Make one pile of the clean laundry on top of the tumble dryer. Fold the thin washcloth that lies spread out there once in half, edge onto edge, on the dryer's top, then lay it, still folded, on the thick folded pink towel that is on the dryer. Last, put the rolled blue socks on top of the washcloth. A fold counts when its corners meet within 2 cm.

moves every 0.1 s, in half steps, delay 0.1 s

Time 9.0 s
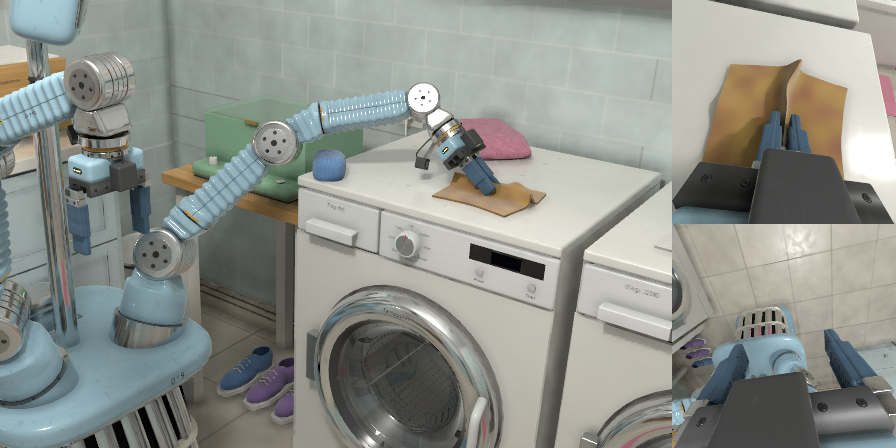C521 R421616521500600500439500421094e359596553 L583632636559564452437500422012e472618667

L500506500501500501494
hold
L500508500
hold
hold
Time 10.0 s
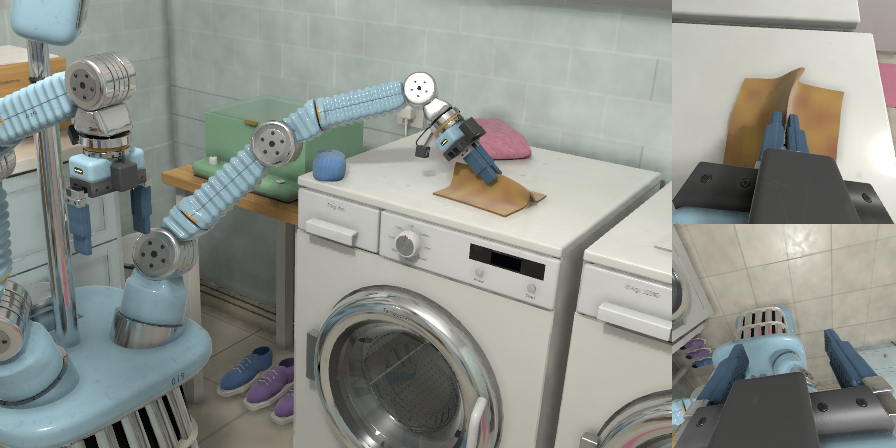C521 R421616521500600500439500421094e359596553 L583624635566565462438519424008e471617663

L493428493535500473500
L486448486535500473500
L479472475533500471500
L470496468532500473500
L466518461530500477500
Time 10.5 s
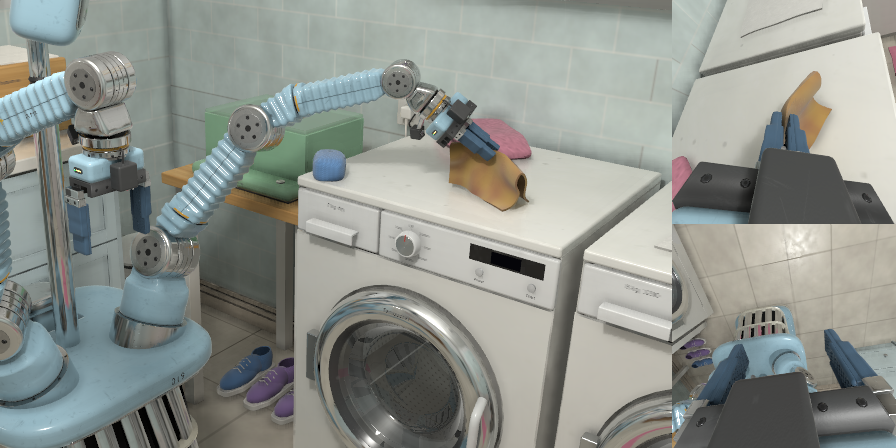C521 R421615521500600500439500421094e359596553 L579612631581555481447556436008e461608659

L464532459527500479500
L464536459523500481500
L464536459520502484500
L464538459516500488500
L464536459512498492500
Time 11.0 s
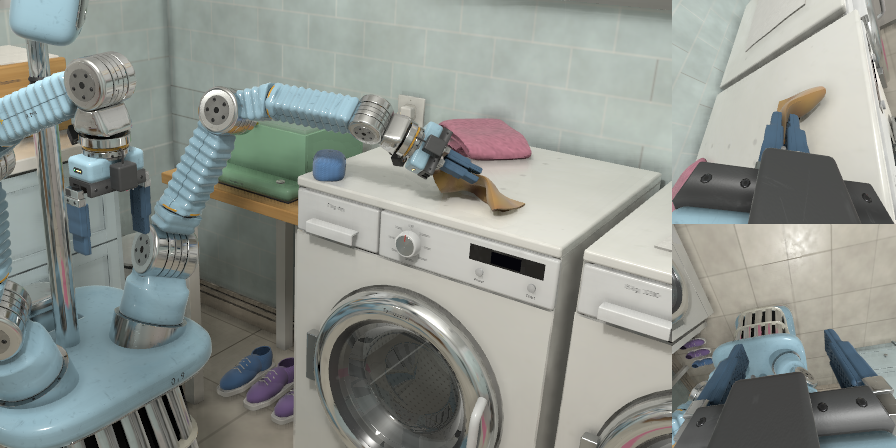C521 R421616521500600500439500421094e359596553 L569623619590542492460578452008e445600661

L466532458510498493500
L464526457516498488500
L463518458525498482500
L464510459529500478500
L468508464532500475500
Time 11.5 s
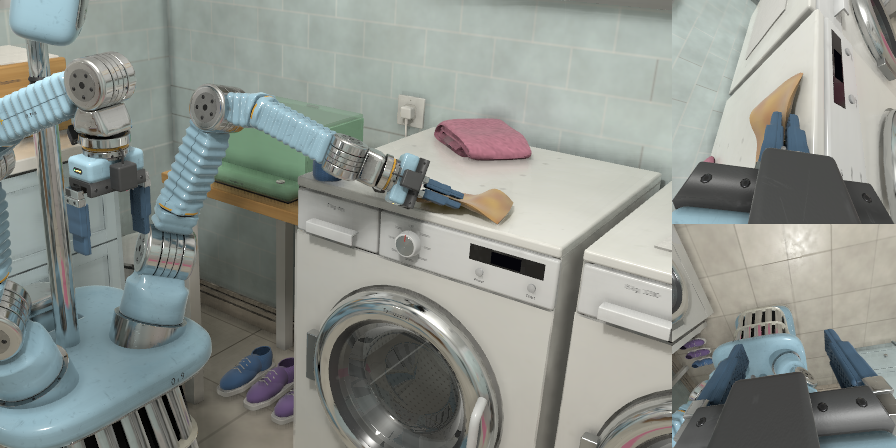C521 R421616521500600500439500421094e359596553 L561629609595532499469588464008e442599659

L477510470533500474500
L481508477532500475500
L483506483526500478500
L488502487520500484518
L494500494512500492500
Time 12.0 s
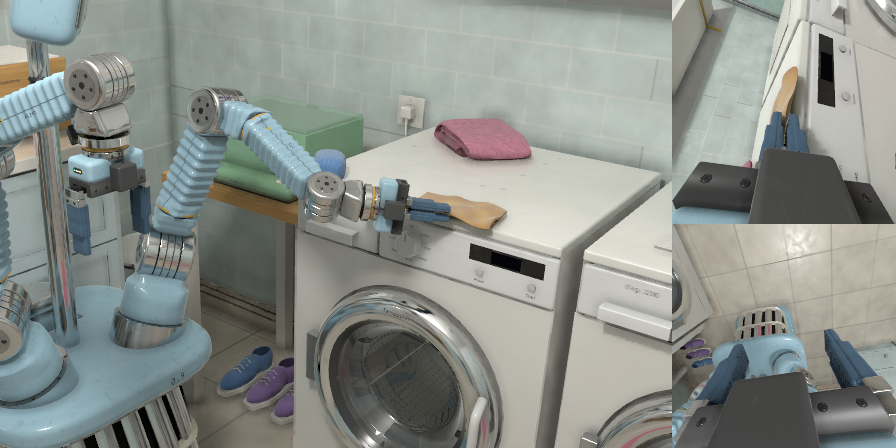C521 R421616521500600500439500421094e359596553 L555632602599511504490599489008e442598653

hold
L499498501
L499498501499500499538
hold
L499496501500500500500
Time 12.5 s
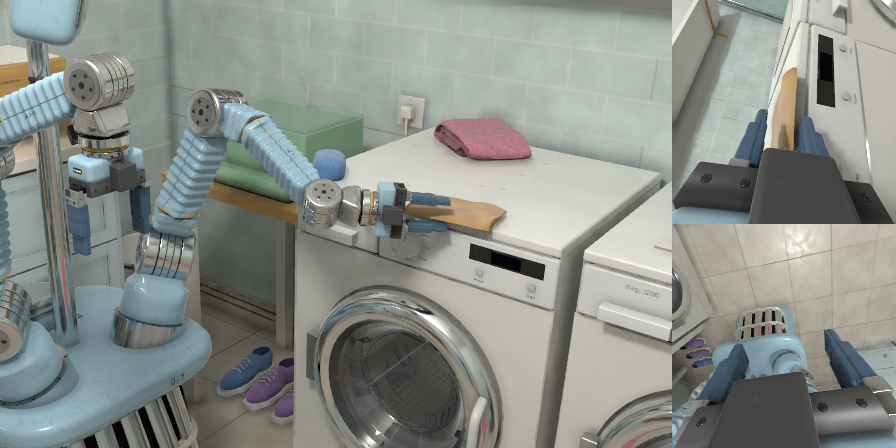C521 R421616521500600500439500421094e359596553 L555633602600508504493599492047e442599651

hold
hold
hold
hold
hold
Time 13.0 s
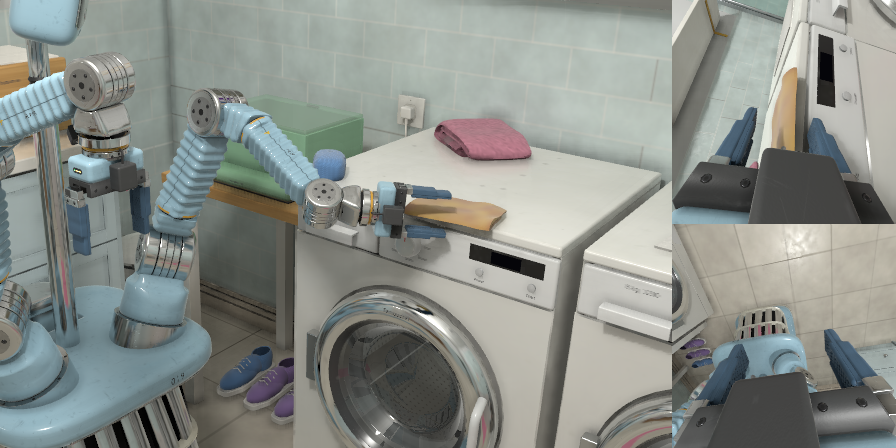C521 R421616521500600500439500421094e359596553 L555632602600508504492599492064e442599651

hold
L499498501
L500498503
L500498503
hold
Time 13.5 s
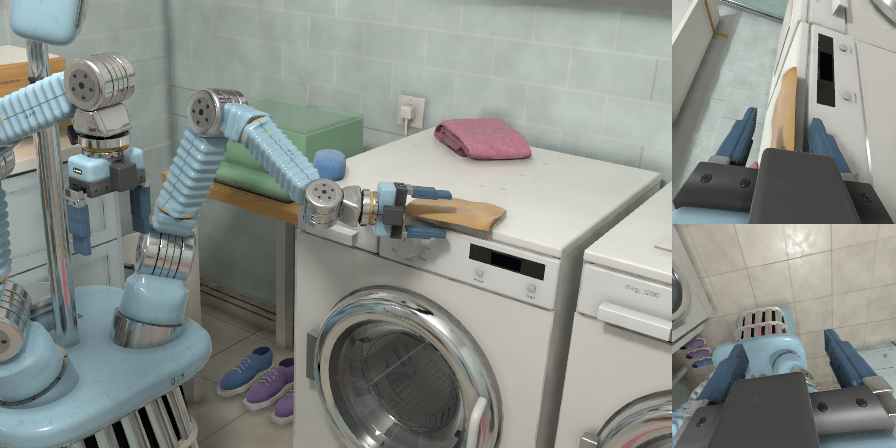C521 R421616521500600500439500421094e359596553 L555633602600508504492599492064e442599651

hold
L501496501
L504494502500500497481
L504494502
hold
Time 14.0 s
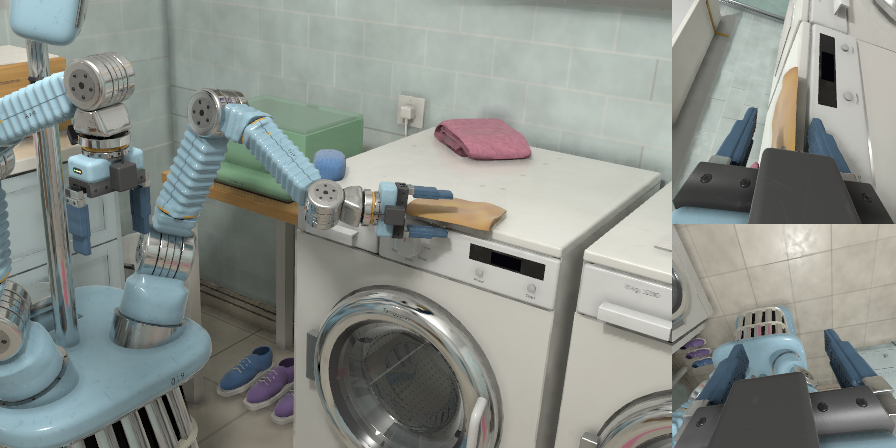C521 R421616521500600500439500421094e359596553 L556632602600507504493599492048e443599651

hold
L497496500500500500478
hold
hold
hold
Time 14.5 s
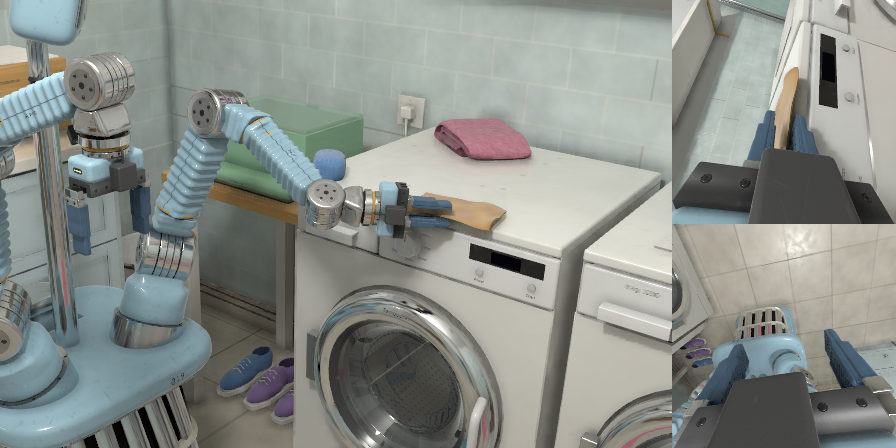C521 R421616521500600500439500421094e359596553 L556632602600507504493599492023e443599651

L499496501499500499477
hold
hold
hold
hold
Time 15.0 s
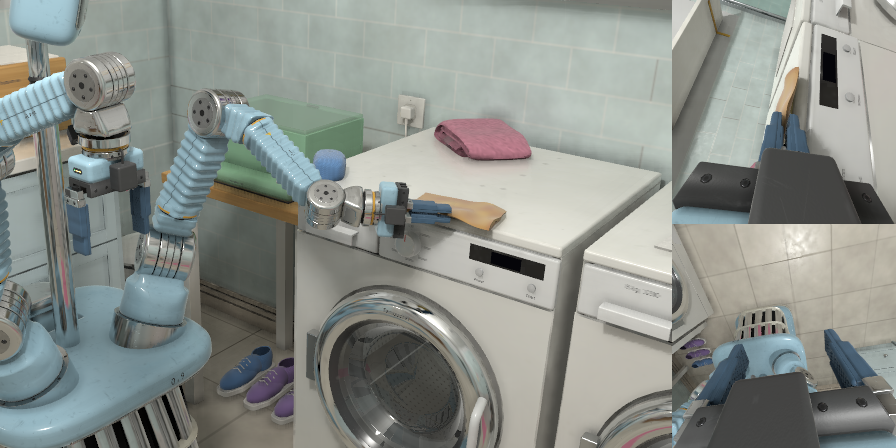C521 R421616521500600500439500421094e359596553 L556632602600507504494599492008e443599651

hold
hold
hold
L501486504491498508500
L504474507480498516500
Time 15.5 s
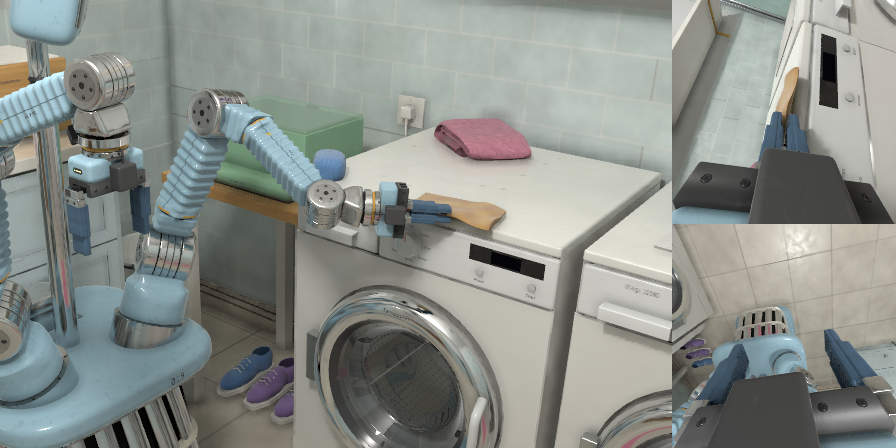C521 R421616521500600500439500421094e359596553 L556632602600508505493599491008e443599651

L504462510471500522500
L505458511467500526500
L507454513463500527500
L505456511463500527500
L504456513463500527500
